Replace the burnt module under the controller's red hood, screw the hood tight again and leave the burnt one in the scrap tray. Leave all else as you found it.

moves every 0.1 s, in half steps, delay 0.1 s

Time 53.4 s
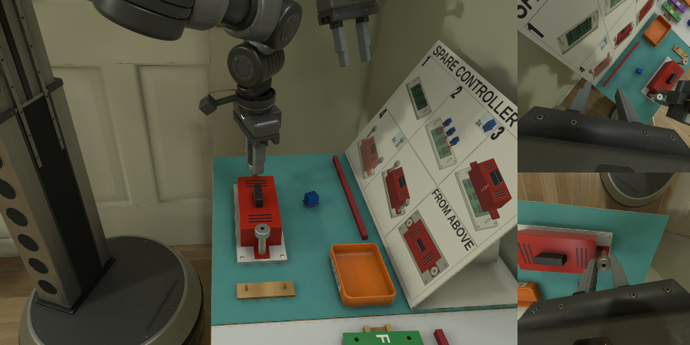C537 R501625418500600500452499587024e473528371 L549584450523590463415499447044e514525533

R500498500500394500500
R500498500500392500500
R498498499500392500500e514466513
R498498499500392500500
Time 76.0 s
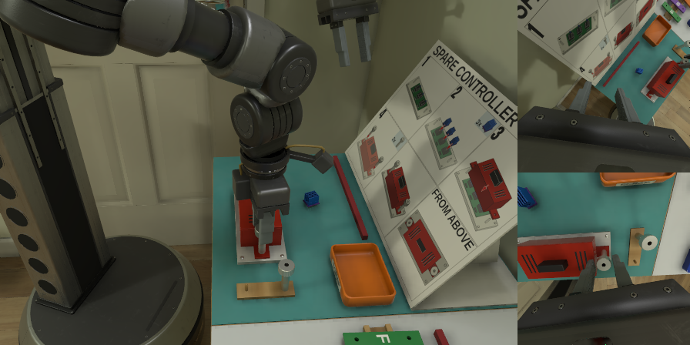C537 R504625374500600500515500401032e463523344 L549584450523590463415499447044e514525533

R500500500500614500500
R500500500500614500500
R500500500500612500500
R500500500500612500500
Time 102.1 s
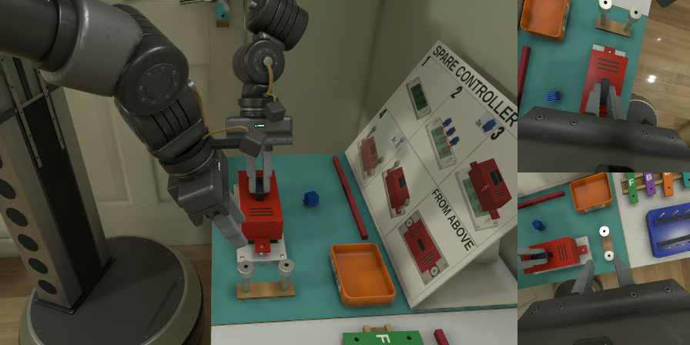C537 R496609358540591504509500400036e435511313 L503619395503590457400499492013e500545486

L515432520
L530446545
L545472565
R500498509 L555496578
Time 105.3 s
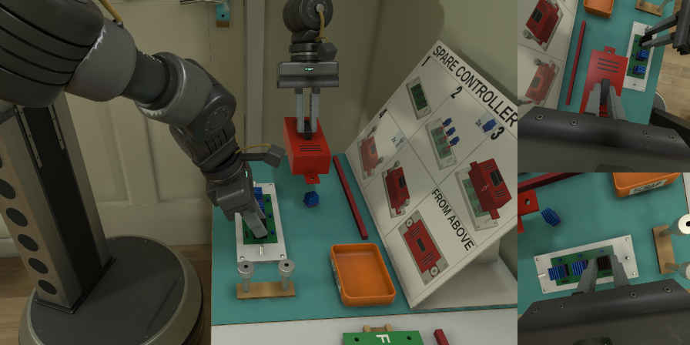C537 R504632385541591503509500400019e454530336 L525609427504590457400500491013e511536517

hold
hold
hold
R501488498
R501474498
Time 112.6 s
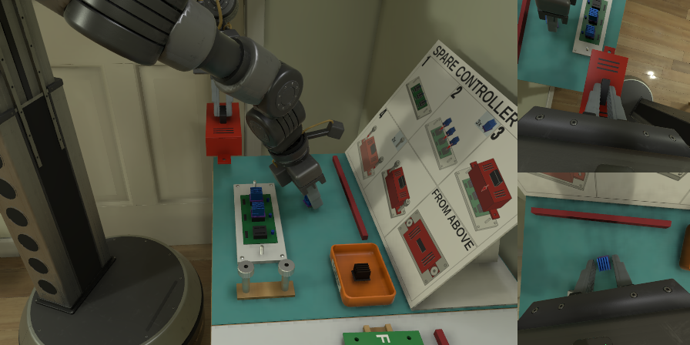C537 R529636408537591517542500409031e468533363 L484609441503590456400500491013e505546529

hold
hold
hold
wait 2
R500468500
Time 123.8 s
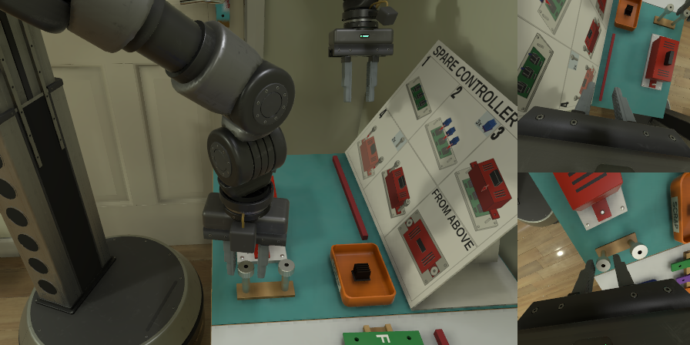C537 R499627355500600500599500490034e459514335 L550596434503590456400500491033e516524516

hold
R499500502500500500466
hold
L500500500
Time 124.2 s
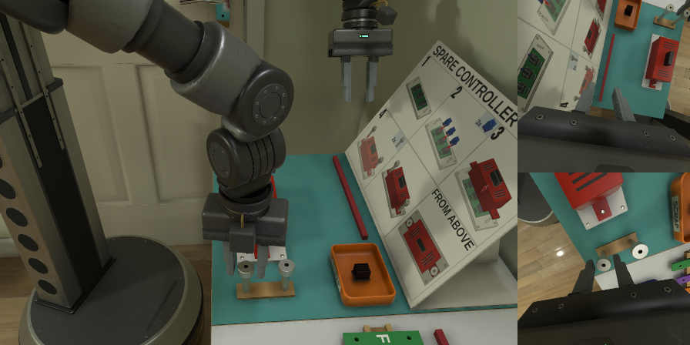C537 R498627355500600500599500490034e459514335 L549596434504590457400500491033e516524516

R498498499
hold
hold
hold
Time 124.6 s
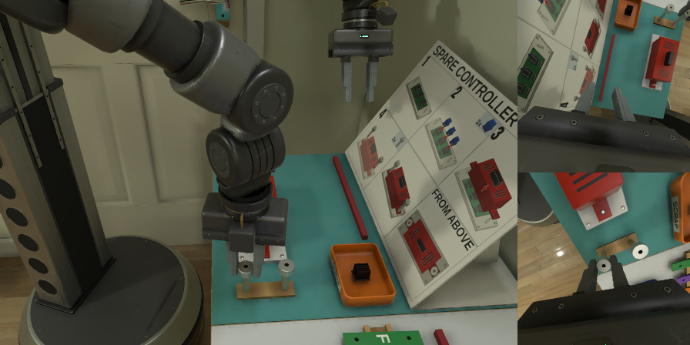C537 R498627355500600500599500490024e459514335 L550596434504590457400500491033e516524516

hold
hold
R498498499
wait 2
R499472497
R499446502500498500500
R506442525500484500500
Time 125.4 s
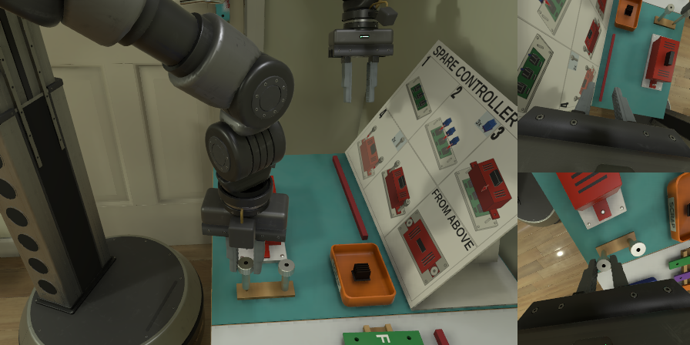C537 R498623355500600500600500490024e458513334 L550596434504590457400500491033e516524516

R514456551499470502500
R523472570499462502500
R526490573500462500500
R522512563500462500500
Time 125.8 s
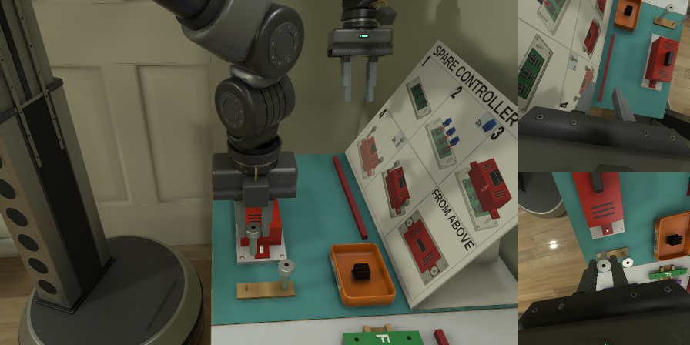C537 R502615366500600500599500512024e462506338 L549596434504590457400500491033e516524516

R513524543500464500500
R505518522500478500500
R501506507
hold
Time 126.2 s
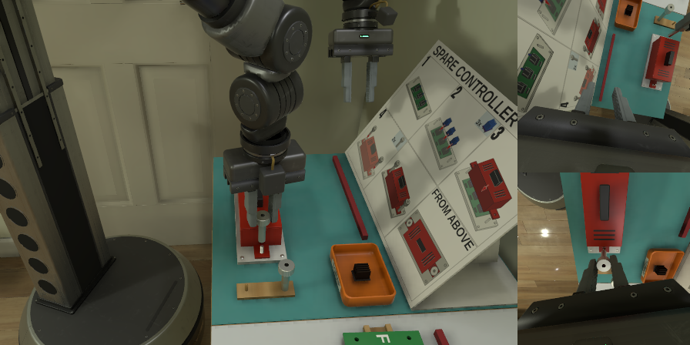C537 R504618374500600499595500532024e468507346 L550596434504590457400500491033e516524516

hold
R500506500
R500516500
R500526500
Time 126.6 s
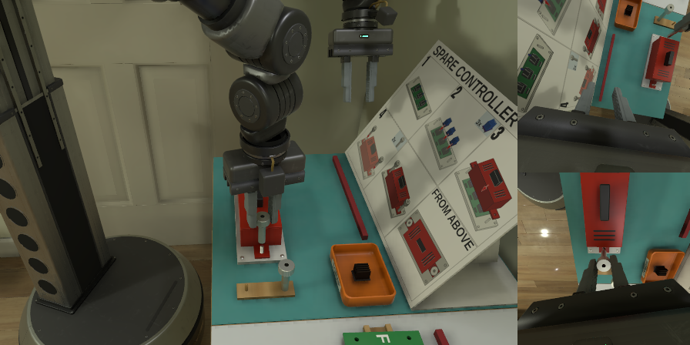C537 R504619374500600499595500532024e468508347 L550596434504590457400500491033e516524516

R500532500
R500522500
hold
R497500501
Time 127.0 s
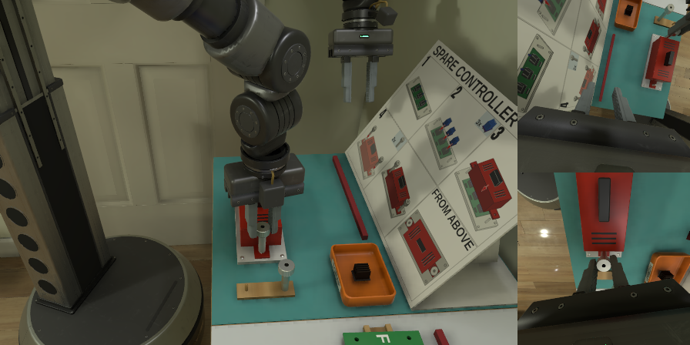C537 R504624374500600500595500532024e468512348 L550596434504590457400500491033e516524516

hold
R497500501500506500500
R499500502500544500500
R499500502500588500500
R497500501501608498500
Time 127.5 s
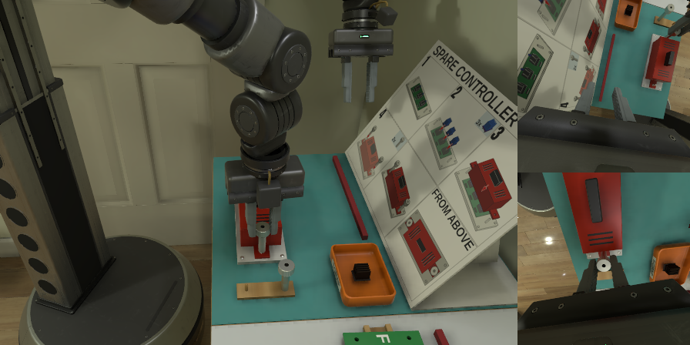C537 R504625374500600499599500511024e468513348 L550596434504590457400500491033e516524516

R497500501501612498500
R497500501502612501500
R497500501502614501500
R497500501500614500500
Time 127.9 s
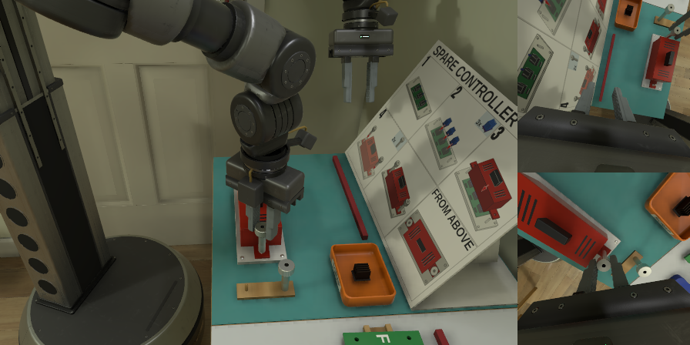C537 R504625374500600500576500435024e465519345 L550596434504590457400500491033e516524516

R497500501500612500500
R497500501500612500500
R497500501500612500500
R497500501500610500500
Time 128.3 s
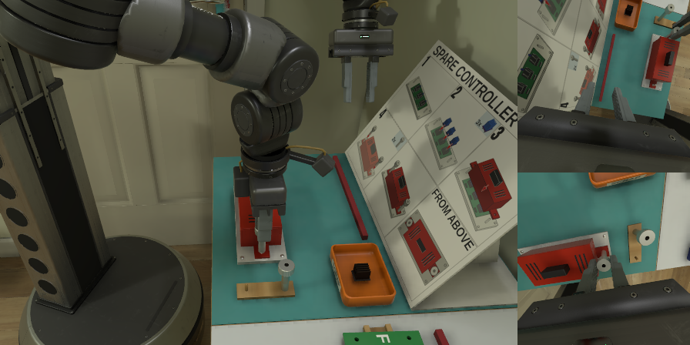C537 R505625374500600500503500400024e462525344 L550596434504590457400500491033e516524516

R497500501500612500500
R497500503500612500500
R497500503500612500500
R497500503500612500500e496512500
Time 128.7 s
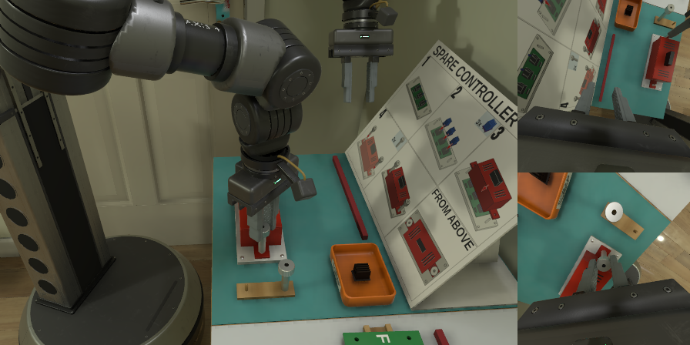C537 R504625374500600500429500430024e459531343 L550596434504590457400500491033e516524516

R497500503500612500500e498504499
R498500504500612500500e500498500
R498500504500612500500
R498500504500610500500e499502502
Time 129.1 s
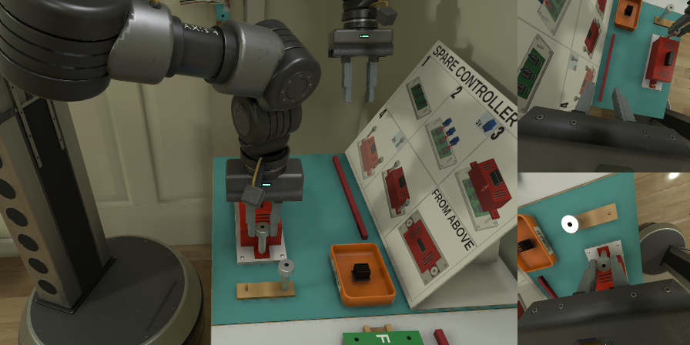C537 R504625374500600499400500505024e458532343 L550596434504590457400500491033e516524516

R498500504501610498500e501498498
R499500502501614498500e501498498
R499500502502612501500e500498500
R499500502502610501500e500500500
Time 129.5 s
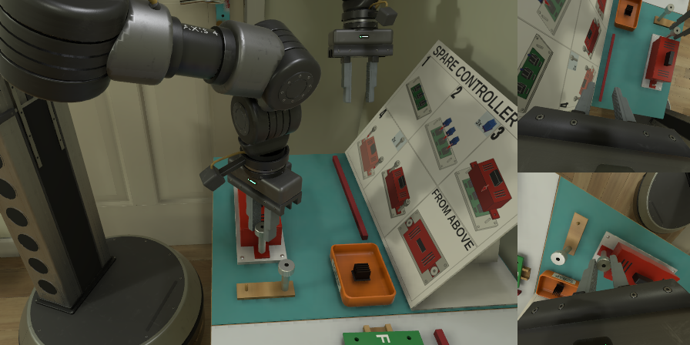C537 R504625374500600499436500577024e458532343 L550596434504590457400500491033e516524516

R499500502500610500500e500500500
R499500502500612500500e498504499
R499500502500604500510e500500500
R499500502500564500507
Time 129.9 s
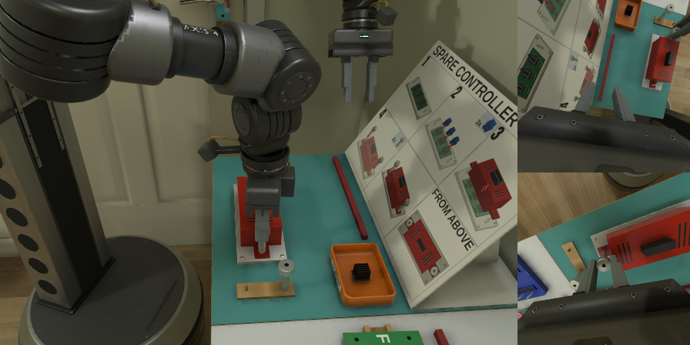C537 R504625374500600500513500599024e458533344 L550596434504590457400500491033e516524516

R499500502500522500500
R500500500500504500500
hold
hold
hold
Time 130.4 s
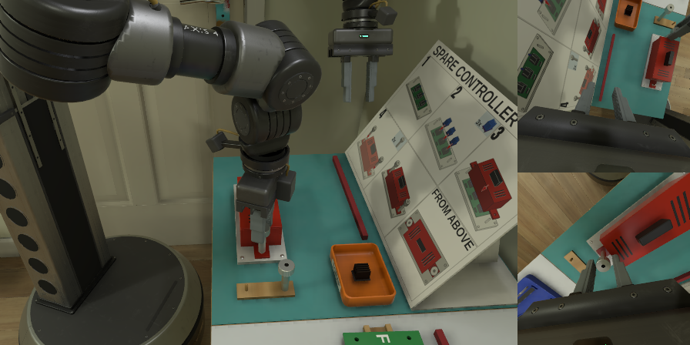C537 R504625374500600500531500595031e458533344 L550596434504590457400500491033e516524516

R500498500500454500500e505484498
R500498500500406500500
R500500500500388500500
R498500499500386500500
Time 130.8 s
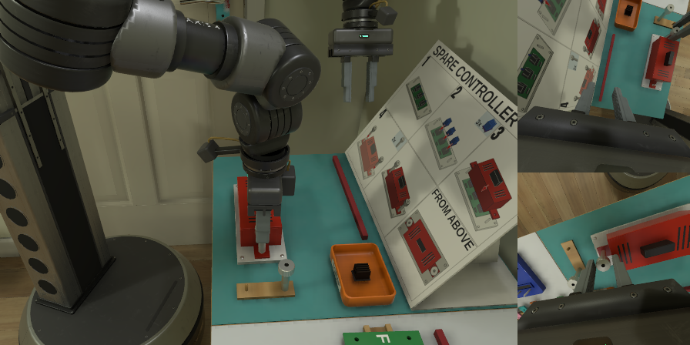C537 R504625374500600500488500599031e459530344 L550596434504590457400500491033e516524516

R498498499500386500500e512470499
R500498500500388500500
R500500500500388500500
R499500502502388501500
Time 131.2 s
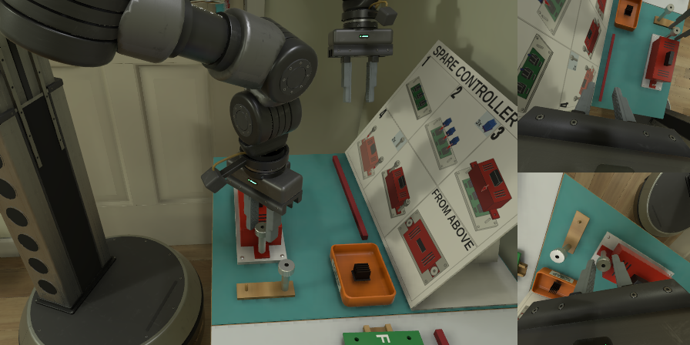C537 R504625374500600499418500557031e462525344 L549596434504590457400500491033e516524516

R500498500502388501500e515470507
R500498500500388500500
R500500500500388500500
R500500500500386500500
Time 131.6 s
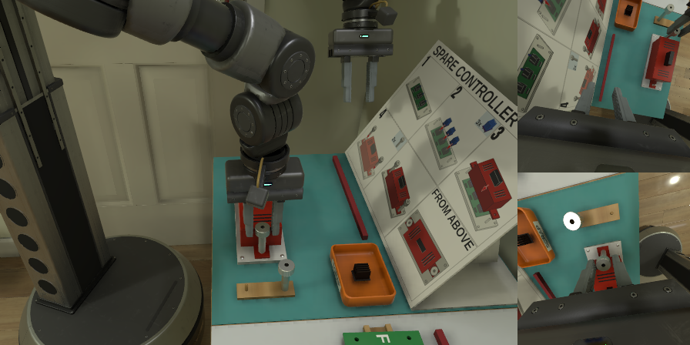C537 R504625374500600500402500478031e465519345 L550596434504590457400500491033e516524516

R500498500501386498500e515468511
R498498499500388500500e511478509
R500498500500388500500
R500500500500386500500e500498500
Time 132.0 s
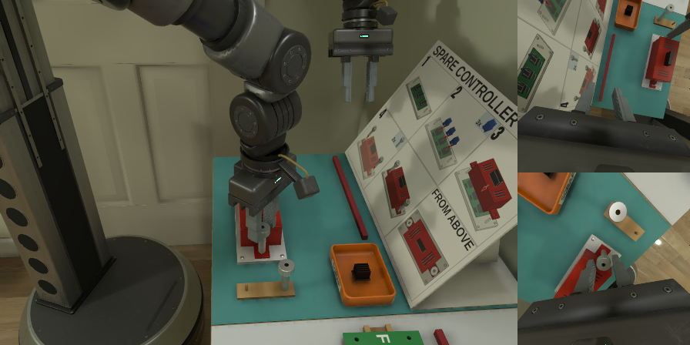C537 R504625374500600500451500413031e467514347 L550596434504590457400500491033e516524516

R501498498500388500500e497504497
R499500497500388500500e497504497
R500500500500386500500e498496499
R500500500500386500500e500498500
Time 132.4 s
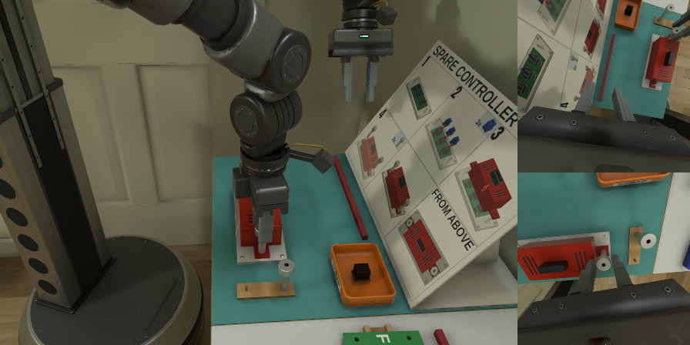C537 R504624374500600500532500405031e467513347 L550596434504590457400500491033e516524516

R500500500500386500500e500500500
R500500500502388501500e497502497
R500500500502388501500e500500500
R500498500500386500500e500498500
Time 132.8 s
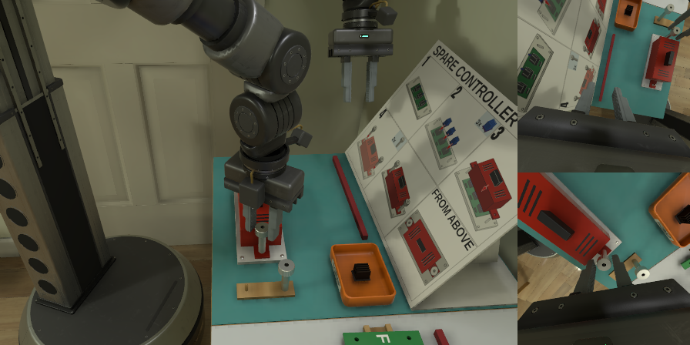C537 R504625374500600500592500460031e467513347 L550596434504590457400500491033e516524516

R500498500500386500500
R500500500500394500500
R500500500500434500500
R497500501500474500500
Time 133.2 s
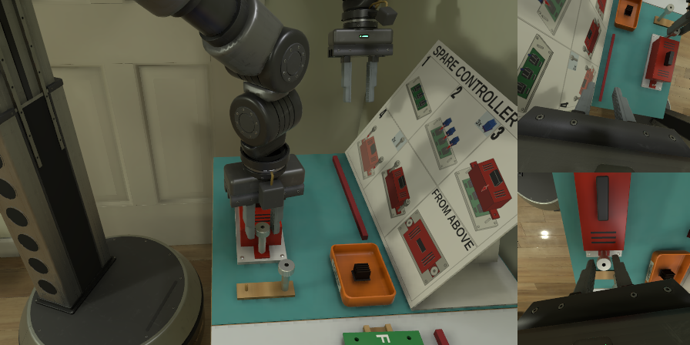C537 R504625374500600500593500536031e469511349 L550596434504590457400500491033e516524516

hold
R500498500500500500469
hold
R500500500
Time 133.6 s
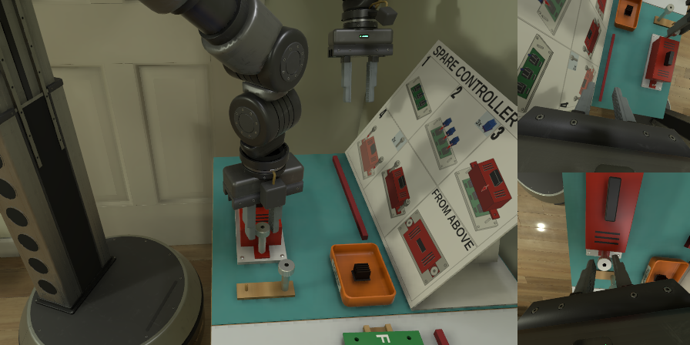C537 R504624374500600500591500541025e469510349 L550596434504590457400500491033e516524516

hold
hold
hold
R498500499500548500500
R498500499500594500500
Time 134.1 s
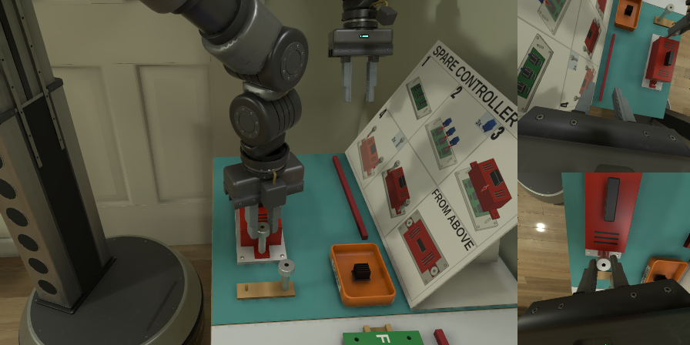C537 R504624374500600500591500541024e469510349 L550596434504590457400500491033e516524516

R498500499500612500500
R498500499500612500500
R498500499500612500500
R498500499500614500500
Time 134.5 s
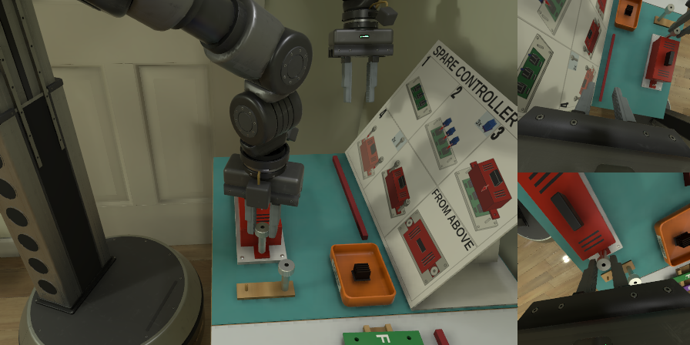C537 R504624374500600500595500468024e466516346 L550596434504590457400500491033e516524516

R498500499500614500500
R498500499500614500500
R498500499500612500500
R498500499500612500500
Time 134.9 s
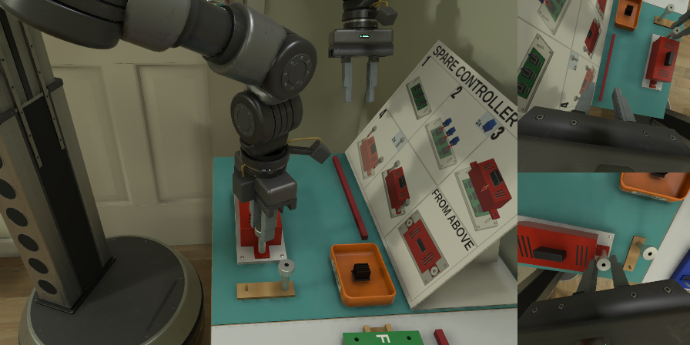C537 R504624374500600500539500408024e463522344 L550596434504590457400500491033e516524516

R498500499500612500500
R498500499500612500500
R498500499500612500500
R498500499500612500500
